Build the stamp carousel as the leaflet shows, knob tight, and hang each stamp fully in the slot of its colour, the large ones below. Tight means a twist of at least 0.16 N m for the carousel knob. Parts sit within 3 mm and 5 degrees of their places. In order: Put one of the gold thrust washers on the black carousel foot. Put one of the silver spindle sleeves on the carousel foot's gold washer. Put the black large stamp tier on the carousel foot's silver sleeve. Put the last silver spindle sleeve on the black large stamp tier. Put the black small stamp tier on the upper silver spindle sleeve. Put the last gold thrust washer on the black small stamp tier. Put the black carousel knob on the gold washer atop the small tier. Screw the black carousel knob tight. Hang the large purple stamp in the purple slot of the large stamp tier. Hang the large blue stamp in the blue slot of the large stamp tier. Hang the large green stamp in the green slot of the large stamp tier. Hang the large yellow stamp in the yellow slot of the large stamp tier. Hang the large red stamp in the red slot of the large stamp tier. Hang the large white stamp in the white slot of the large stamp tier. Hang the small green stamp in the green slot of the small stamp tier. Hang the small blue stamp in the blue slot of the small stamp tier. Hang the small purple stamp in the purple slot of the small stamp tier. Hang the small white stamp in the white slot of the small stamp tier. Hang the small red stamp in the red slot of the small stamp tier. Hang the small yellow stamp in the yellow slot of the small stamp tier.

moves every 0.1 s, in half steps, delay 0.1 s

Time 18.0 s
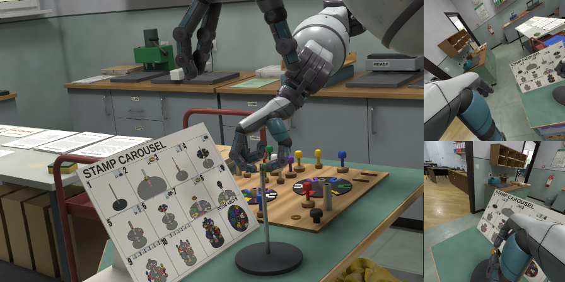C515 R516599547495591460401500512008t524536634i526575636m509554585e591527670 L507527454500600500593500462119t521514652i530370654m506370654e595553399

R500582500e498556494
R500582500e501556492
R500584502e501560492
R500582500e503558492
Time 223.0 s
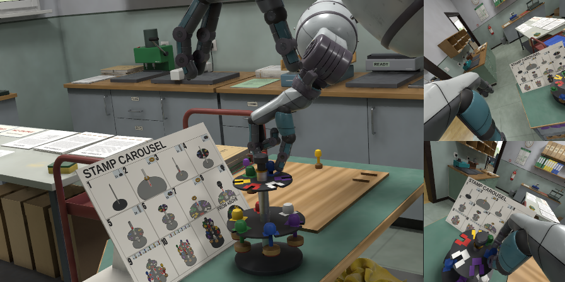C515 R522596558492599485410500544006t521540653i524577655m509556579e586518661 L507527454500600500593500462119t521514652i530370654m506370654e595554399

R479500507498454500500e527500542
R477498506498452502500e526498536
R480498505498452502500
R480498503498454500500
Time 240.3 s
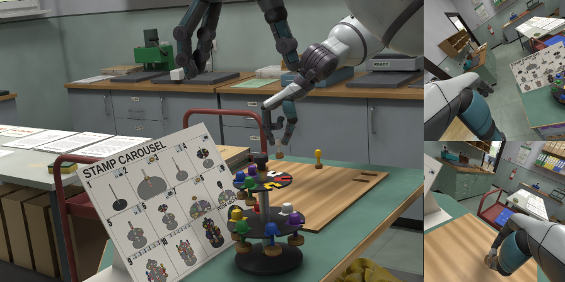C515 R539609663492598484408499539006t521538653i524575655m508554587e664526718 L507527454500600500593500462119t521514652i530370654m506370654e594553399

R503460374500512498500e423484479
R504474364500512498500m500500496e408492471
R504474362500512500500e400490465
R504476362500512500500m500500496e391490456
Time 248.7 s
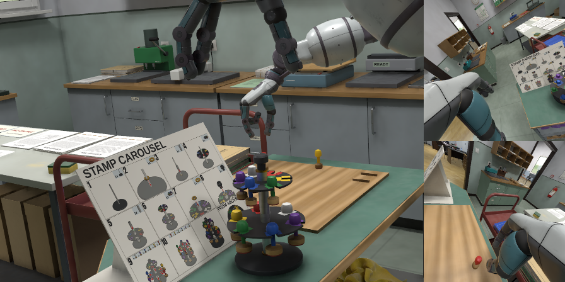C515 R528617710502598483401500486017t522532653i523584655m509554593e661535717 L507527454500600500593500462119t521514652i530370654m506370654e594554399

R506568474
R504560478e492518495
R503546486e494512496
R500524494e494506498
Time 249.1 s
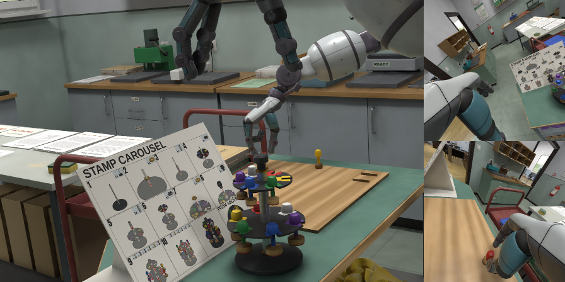C515 R529630705502598483401500486017t522532653i523584655m509554593e660540716 L507527454500600500593500462119t521514652i530370654m506370654e594554399

hold
hold
hold
R500502500t500501500
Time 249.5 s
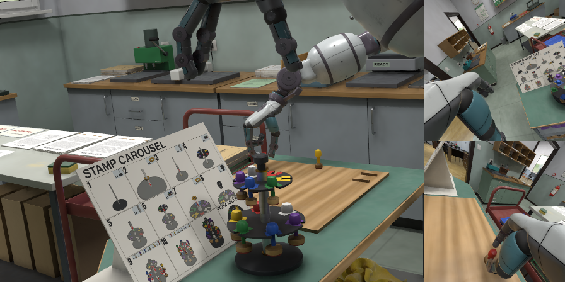C515 R529632705502599483401500486017t522532653i523584655m509554593e660541716 L507527454500600500593500462119t521514652i530370654m506370654e594554399

R498504498t499504500i500496500
R498504498t500508500i501492500
Rt500506500
Rt500503499i500497499m500500499
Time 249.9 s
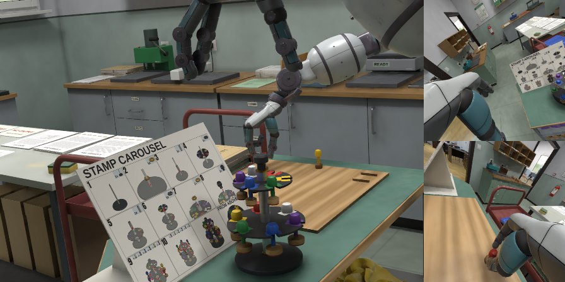C515 R529633705502598483401500486009t521537653i523579655m509554593e659541716 L507527454500600500593500462119t521514652i530370654m506370654e595554399

R500494500t500499500i500501500m500500501
R500470500t500502499i500498499m500500499
R500438500t500506499i501494499m500500496
R501408492i501493499m500499496e516458507
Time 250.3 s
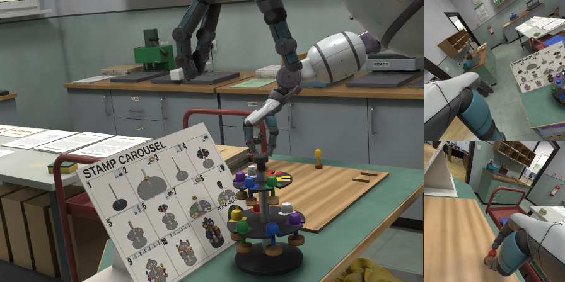C515 R529629705502598483401500486007t522539653i524578654m509554592e660541716 L507527454500600500593500462119t521514652i530370654m506370654e595554399

R503396480m500500496e518450507
R506402446500508500500t500496501i499504501m500500504
R508424410500518498500t500499501i500502501
R510450382500522498500t500498501m500500504
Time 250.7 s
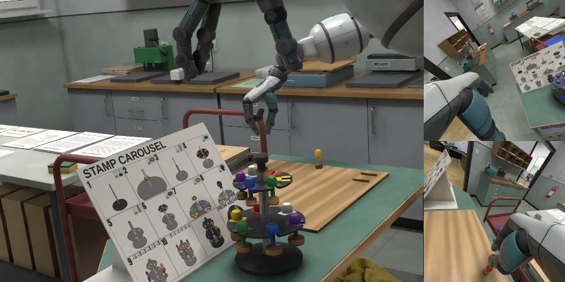C515 R530610697501599483401499490002t522542652i524574654m509554590e664531718 L507527454500600500593500462119t521514652i530370654m506370654e595553399

R509466368500524500500t500504499i500496499m500500498
R512480360498524500500t500501500i500500501m499500500e484476497
R512480360498524500500t500501500i500501500e472480494
R512480362500524500500t500503499i500498499m500500499e461488491
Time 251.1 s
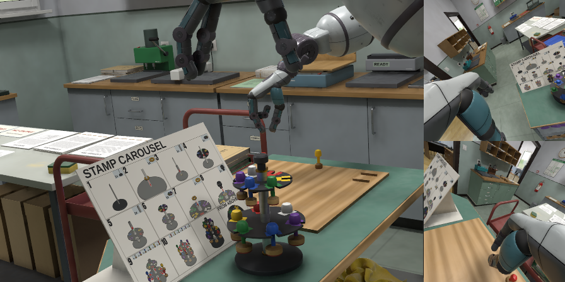C515 R532603670498599483400500507001t522543652i524574655m508554592e665525718 L507527454500600500593500462119t521514652i530370654m506370654e595553399

R512480362500524500500t500498501i499500500m500500501e447496486
R510482360500524500500t500501500i500498500m501500500e433498481
R510482360498526498500t500504499i500495499m500500497e421498476
R510480360498526498500t500500501i500501500m500500501e404498465
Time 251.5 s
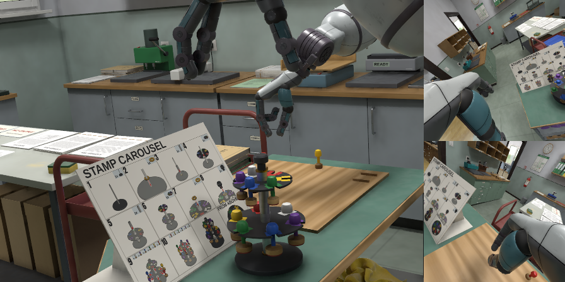C515 R534599642495599484403499524000t521543653i524573654m509554592e655523715 L507527454500600500593500462119t521514652i530370654m506370654e594553399

R512484360500524498500e393498456
R512480358500524500500e386494446
R512480358500524500500t500499500e376492433
R512482358500524500500i500500501e369492419
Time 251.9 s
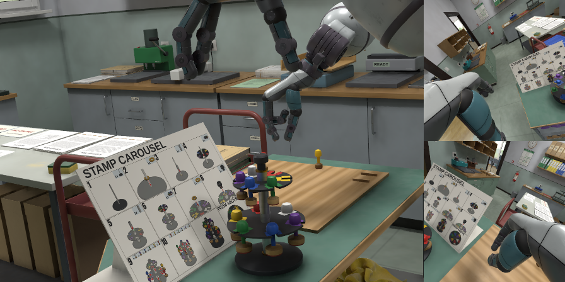C515 R537595614492598484409500541001t521542654i524574654m508554593e634523707 L507527454500600499593499462119t521514652i530370654m506370654e594553399

R508486360502524498500e366496406
R498490361502524498500e367498392
R487498367500522498500e376502383
R476510384e399510393
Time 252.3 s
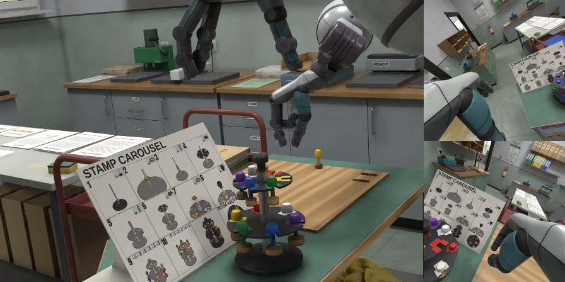C515 R537592586490598485417499556001t521542653i524574655m508554593e608522689 L507527454500600499593499462119t521514652i530370654m506370654e594553399

R469516406e424512410
R465520427e445516428
R468520446500500500500e460516443
R478510470
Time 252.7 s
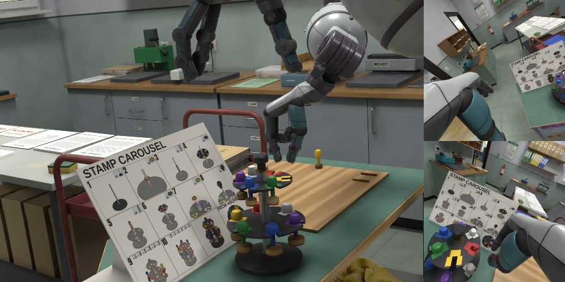C515 R531595568490599486419500559001t521542653i524574655m508554593e591524670 L507527454500600499593499462119t521514652i530370654m506370654e594553399

R493506489
hold
hold
hold
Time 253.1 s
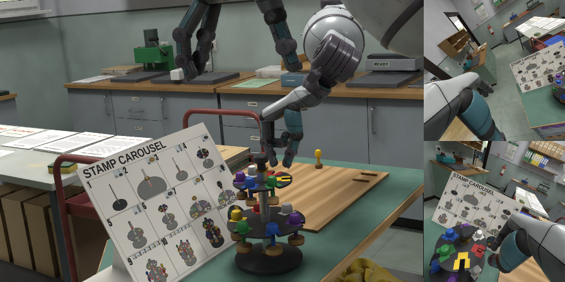C515 R529596565490598486419500559001t521542653i524574655m508554593e588526666 L507527454500600500593500462119t521514652i530370654m506370654e594554399

hold
R500504534t500497500i499503500
R501508574t500494500i499506500e542500559
R504514613t500491500i499509500e566498587
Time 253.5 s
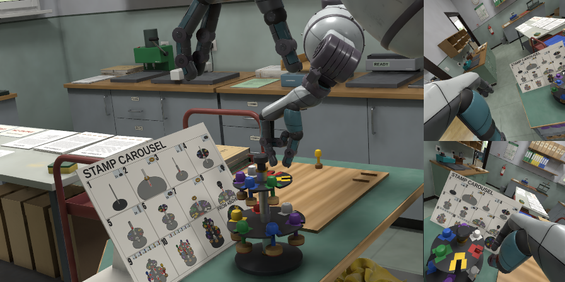C515 R529597569490599486419500559003t521541653i524575655m508554593e590526667 L507527454500600500593500462119t521514652i530370654m506370654e595554399

R505514631t500492500i499508500e581498596
R506516639e593502599
R504516639500502500500e598502593
R504518637e598502583
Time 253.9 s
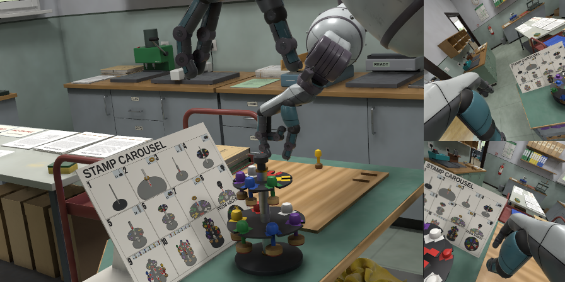C515 R530600595490598486419500559015t521533653i523583655m508554593e605526686 L507527454500600500593500462119t521514652i530370654m506370654e594554399

R502516637e601502577
R504518637e601504569
R504516639e600502561
R504514639e599500553
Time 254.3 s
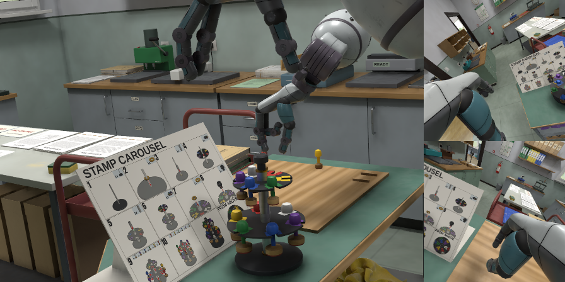C515 R531604623490599486419500559016t521532653i523584655m508554593e626526702 L507527454500600500593500462119t521514652i530370654m506370654e594554399

R504516639e597504547
R504516637e592504539
R504516637e586504532
R504516637e576504525
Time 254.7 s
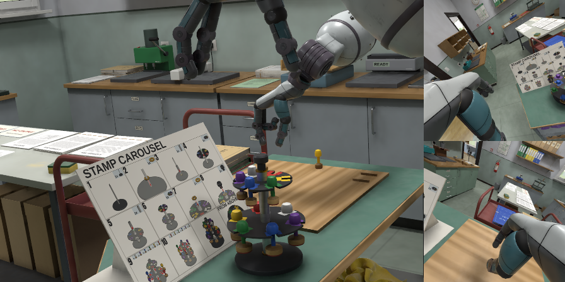C515 R532607651490599486419500559016t521532653i523584655m508554593e645527712 L507527454500600500593500462119t521514652i530370654m506370654e594554399

R504516639500502500500e575504523
R504518637e567504519
R504516637e557502514
R504518637e551502512
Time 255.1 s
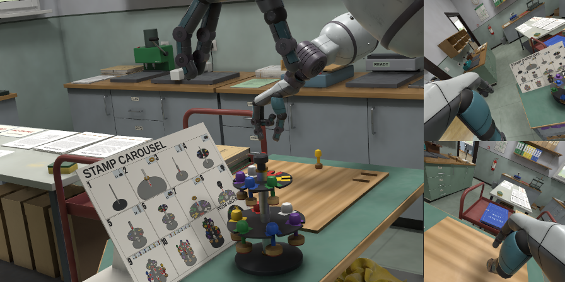C515 R533610679490599486420501560016t521532653i523584655m508554593e660527717 L507527454500600500593500462119t521514652i530370654m506370654e594554399

R503514635e543502509
R504512619e534502506
R503512594e522502504
R502508554
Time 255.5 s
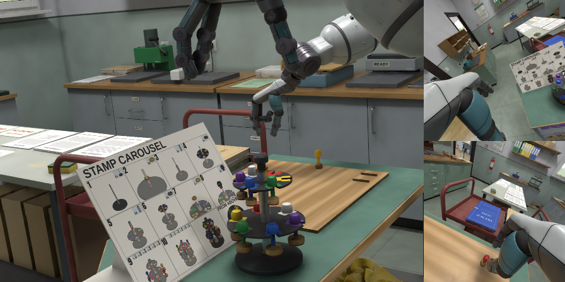C515 R534613705490599486420501560016t521532653i523584655m508554593e669528719 L507527454500600500593500462119t521514652i530370654m506370654e594554399

R499502520
R500500500
hold
hold
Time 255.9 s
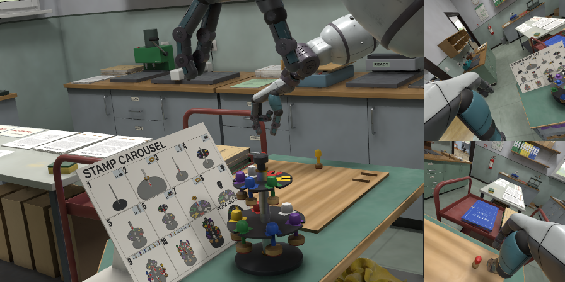C515 R534614710490599486420500560016t521532653i523584655m508554593e670528719 L507527454500600500593500462119t521514652i530370654m506370654e594554399

hold
R493526491
R487550483
R484570477500500500500
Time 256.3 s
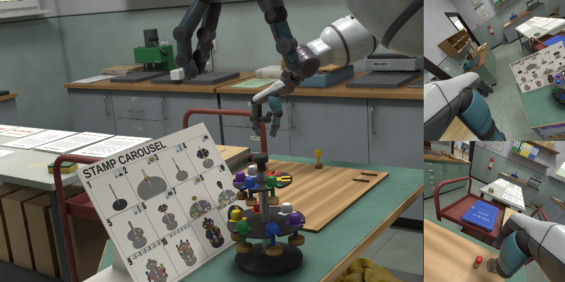C515 R533617709490599486420500560016t521532653i523584655m508554593e669528719 L507527454500600500593500462119t521514652i530370654m506370654e594554399

R483570479e467524492
R489562485
R493544491
R498526496
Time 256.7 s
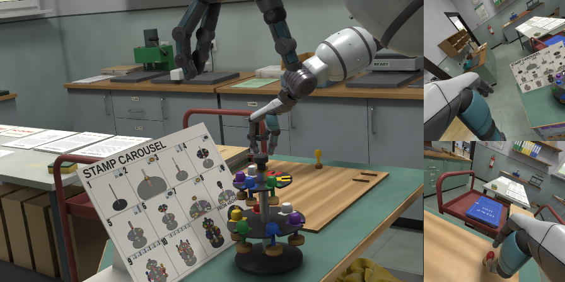C515 R530630705490599486420500560016t521532653i523584655m508554593e663533717 L507527454500600500593500462119t521514652i530370654m506370654e595553399

hold
hold
hold
R500502500t500503500i500496500
R500504500t500506500i501493500
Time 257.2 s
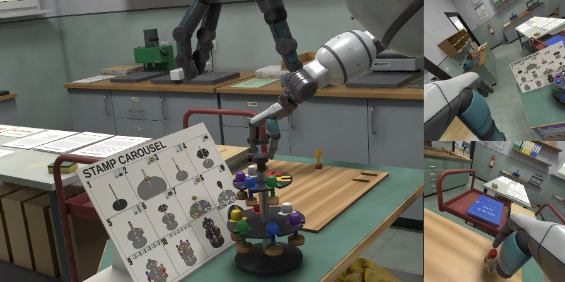C515 R530632705490599486420500560016t521532653i523584655m508554593e662535717 L507527454500600500593500462119t521514652i530370654m506370654e595554399

hold
Rt500505500i501493500
Rt500504500
R500494500t500501500i500497499
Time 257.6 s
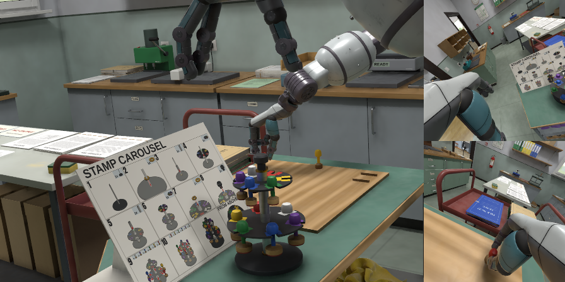C515 R530633705490599486420500560007t521538653i524577656m508554593e662536717 L507527454500600500593500462119t521514652i530370654m506370654e595554399

R500470500t501504499i501495498m500500498
R500440500t501507498i501493497m500499496
R501410492e516462505
R504398478t501508498i501492498m500500496e516456505
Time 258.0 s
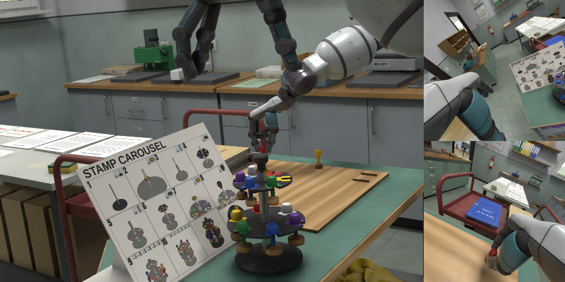C515 R530625705489598486420500560006t521538653i524575655m508554591e663534717 L507527454500600500593500462119t521514652i530370654m506370654e595554399

R506402446m500500496e508460503
R508422410m500500496e498472500
R508448380m500500496e482482497
R508468364e468488494
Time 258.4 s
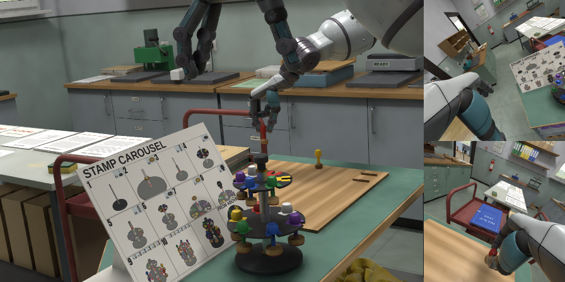C515 R531606692489598486420499560005t521538653i524575655m509554586e666526718 L507527454500600500593500462119t521514652i530370654m506370654e595554399

R510482358m500500496e453494489
R508478360e447492486
R510482360m500500496e437492482
R510482358e427492477
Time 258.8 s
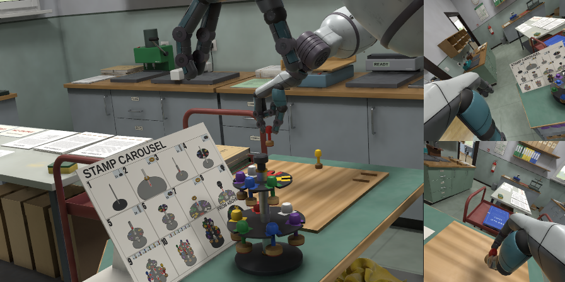C515 R533602664489598486420499560005t521538653i524575655m509554582e658524716 L507527454500600500593500462119t521514652i530370654m506370654e594553399

R510480358e422490472
R510482360500498498500m500502498e416492468
R510480360e410490462
R512484360e403492453
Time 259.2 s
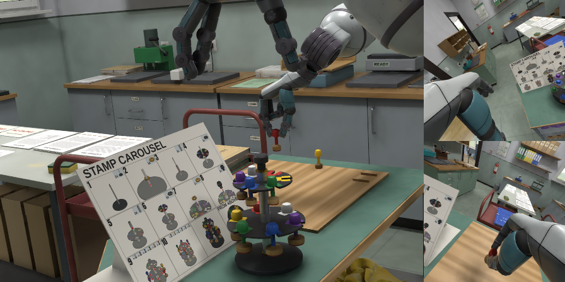C515 R535598635489598486420499560006t521538653i524575655m509555579e642523711 L507527454500600499593499462119t521514652i530370654m506370654e595553399

R510480360e400490445
R510480360e398490439
R510480362e395490426
R508486362500498500500e395492418
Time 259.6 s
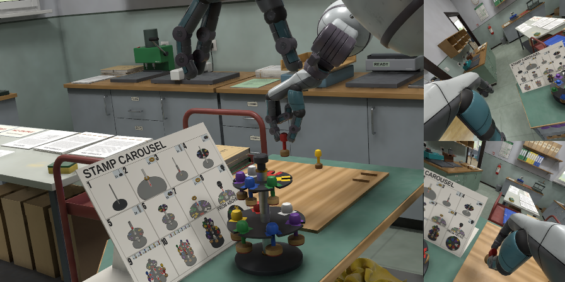C515 R537594607489598486420500560006t521538653i524575655m509556578e622521700 L507527454500600499593499462119t521514652i530370654m506370654e594553399

R498490363e396496408
R487498369e401502403
R476508386e414510406
R468516408e432514417
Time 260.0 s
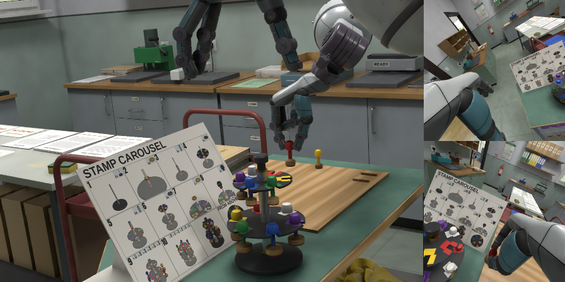C515 R536592580489598486419499559006t521538653i524575655m509556578e601520681 L507527454500600499593499462119t521514652i530370654m506370654e594553399

R465518427e449516434
R468520446e461516449
R478512468
hold
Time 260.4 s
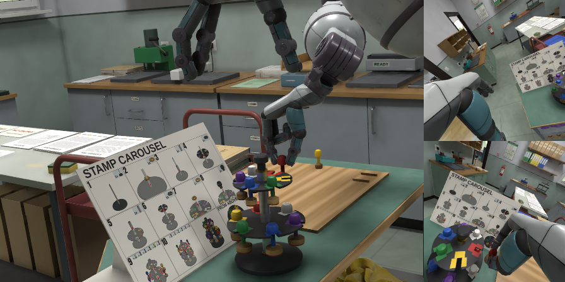C515 R529596566490599486419500559006t521538653i524575655m509556578e589523667 L507527454500600500593499462119t521514652i530370654m506370654e594553399

hold
hold
hold
hold
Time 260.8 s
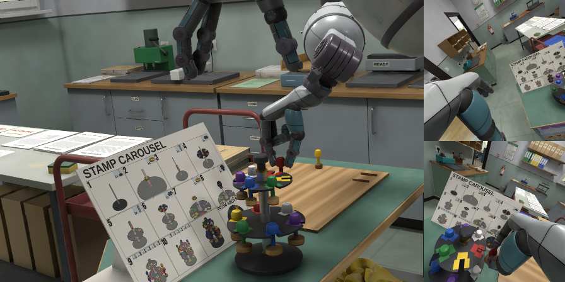C515 R529596565489598486419500559006t521538653i524575655m509556578e588523665 L507527454500600500593500462119t521514652i530370654m506370654e594554399

R493500485500502500500
R486498471500504500500
R480498465
R478500468500500500500e482498469
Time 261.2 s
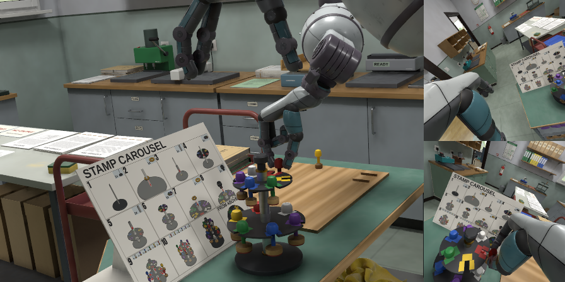C515 R527596561489598486420500560006t521538653i524575655m509556578e586524662 L507527454500600500593500462119t521514652i530370654m506370654e594554399

R479500479500490500500
R481498491500480500500
R482500503500468500500
R481500509498458500500e525494542
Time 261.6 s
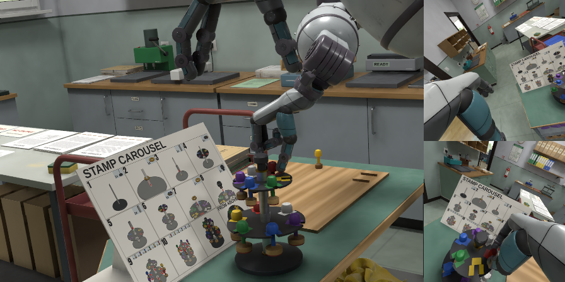C515 R523596557491599486415500553006t521538653i524575655m509556578e584524659 L507527454500600500593500462119t521514652i530370654m506370654e594554399

R481500511498454502500e529492546
R481498509498454502500e529494544
R482500505498454500500e525498538
R480498505498454500500e524498534
